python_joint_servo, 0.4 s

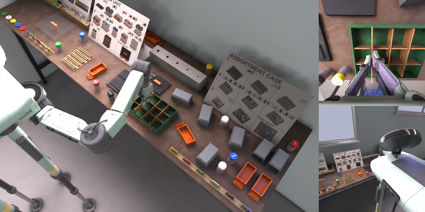R joints 85 101 -83 106 -77 94 21, 636 -248 65, 0 0 -100, 1 -100 0, 2. Torso joints 586. Base. Camera 127 -807 1143, 41 37 -83, 67 -74 0
arm.servo_j([1.487, 1.770, -1.447, 1.844, -1.345, 1.635, 0.370])
arm.gripper.move(0.002)
torso.move(0.586)
base.move(0.000, 0.000, 0.000)

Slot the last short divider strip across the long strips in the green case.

arm.servo_j([1.490, 1.745, -1.478, 1.862, -1.376, 1.606, 0.376])
arm.gripper.move(0.000)
